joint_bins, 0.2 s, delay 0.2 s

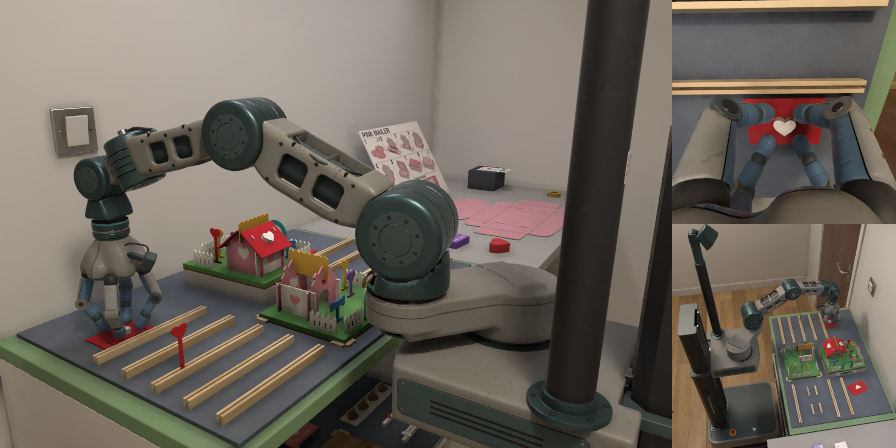R joints -52 42 57 57 0 66 -34, 668 226 36, 0 0 -100, 72 70 0, 37, tips 0 -28 157, 28 0 157, 0 28 157, -28 0 157. Torso joints 595. Base. Camera -152 761 470, 54 -80 -27, -83 -56 0

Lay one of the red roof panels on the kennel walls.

128 128 128 128 128 128 128 59 128 128 128 128 128 128 128 128 128 128 128 128 128 128 128 128
